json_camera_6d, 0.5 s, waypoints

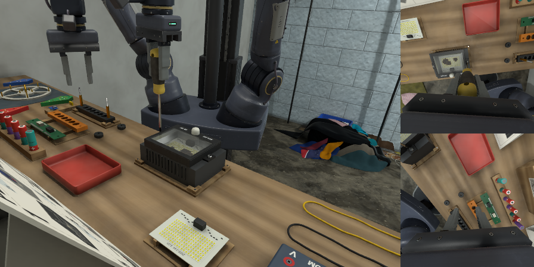R -315 -141 699, -4 90 43, -89 16 -43, 39. L -94 -139 607, -5 90 43, -63 -36 68, 33. Base. Camera 1163, 5 -90 -43
{"right": {"position": [-0.315, -0.141, 0.699], "rotation": [0.454, 0.406, -0.794, -0.890, 0.163, -0.425], "gripper": 0.039}, "left": {"position": [-0.094, -0.139, 0.607], "rotation": [-0.773, 0.241, -0.586, -0.632, -0.364, 0.684], "gripper": 0.033}, "base": [0.000, 0.000, 0.000]}

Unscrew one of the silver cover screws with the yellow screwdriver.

{"right": {"position": [-0.315, -0.141, 0.699], "rotation": [0.454, 0.406, -0.793, -0.890, 0.163, -0.426], "gripper": 0.039}, "left": {"position": [-0.094, -0.139, 0.608], "rotation": [-0.899, -0.225, 0.375, 0.436, -0.374, 0.819], "gripper": 0.000}, "base": [0.000, 0.000, 0.000]}
